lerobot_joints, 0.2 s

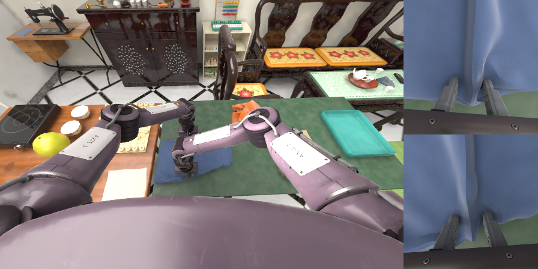R joints 70 -9 -122 75 -58 -12 -6, 336 85 777, 0 0 -100, 4 -100 0, 36. L joints 69 7 -109 45 -60 -1 -47, 551 94 780, 0 0 -100, -4 100 0, 36. Torso joints 820. Base. Head 2 58. Camera 126 4 1517, 53 2 -85, 4 -100 0
{"right_j1.pos": 70.4, "right_j2.pos": -9.5, "right_j3.pos": -121.8, "right_j4.pos": 75.0, "right_j5.pos": -57.7, "right_j6.pos": -12.2, "right_j7.pos": -5.9, "right_grip.pos": 32, "left_j1.pos": 69.0, "left_j2.pos": 7.3, "left_j3.pos": -108.9, "left_j4.pos": 45.0, "left_j5.pos": -59.9, "left_j6.pos": -0.6, "left_j7.pos": -46.7, "left_grip.pos": 33, "t1.pos": 820.1, "forward.pos": 0.0, "left.pos": 0.0, "turn_left.pos": 0.0, "pan.pos": 2.1, "tilt.pos": 57.5}

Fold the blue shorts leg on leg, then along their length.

{"right_j1.pos": 70.3, "right_j2.pos": -9.3, "right_j3.pos": -121.9, "right_j4.pos": 75.0, "right_j5.pos": -57.3, "right_j6.pos": -12.3, "right_j7.pos": -6.1, "right_grip.pos": 40, "left_j1.pos": 69.0, "left_j2.pos": 7.4, "left_j3.pos": -108.8, "left_j4.pos": 45.3, "left_j5.pos": -60.0, "left_j6.pos": -0.6, "left_j7.pos": -46.6, "left_grip.pos": 39, "t1.pos": 819.9, "forward.pos": -0.1, "left.pos": 0.0, "turn_left.pos": 0.0, "pan.pos": 2.2, "tilt.pos": 57.5}
